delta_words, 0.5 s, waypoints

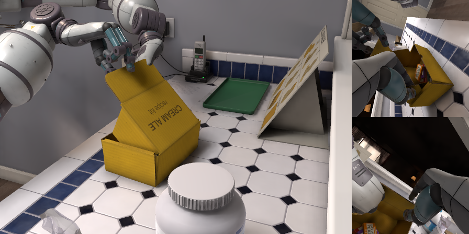R -127 240 811, 50 74 -44, 63 -67 -40, 16, tips 21 33 153, 23 83 155, 9 54 93. L -36 350 894, 51 79 -35, 46 9 88, 0, tips 21 -44 152, 26 -61 154, 9 -56 79. Base. Camera 474, 0 41 91, 100 0 0

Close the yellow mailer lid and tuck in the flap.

R right 0 close 14t500508500i502488500m500500500 L down 1 tipaway 0t505483494i502515494m500499500 B500500500
